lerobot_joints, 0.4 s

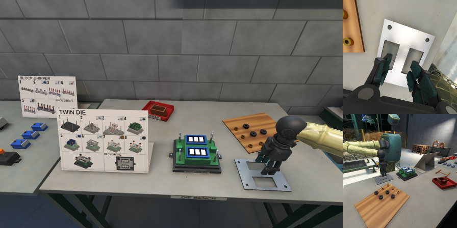R joints 116 85 57 131 -93 -83 -42, 509 -425 72, 0 0 -100, -100 5 0, 49. Torso joints 638. Base. Camera 137 -2 659, 79 -1 -62, -1 -100 0
{"j1.pos": 116.1, "j2.pos": 84.9, "j3.pos": 57.0, "j4.pos": 130.7, "j5.pos": -93.1, "j6.pos": -83.4, "j7.pos": -41.7, "grip.pos": 44, "t1.pos": 638.2, "forward.pos": 0.0, "left.pos": 0.0, "turn_left.pos": 0.0}

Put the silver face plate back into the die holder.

{"j1.pos": 113.5, "j2.pos": 84.4, "j3.pos": 54.1, "j4.pos": 130.1, "j5.pos": -96.6, "j6.pos": -79.2, "j7.pos": -41.0, "grip.pos": 44, "t1.pos": 638.2, "forward.pos": 0.0, "left.pos": 0.0, "turn_left.pos": 0.0}
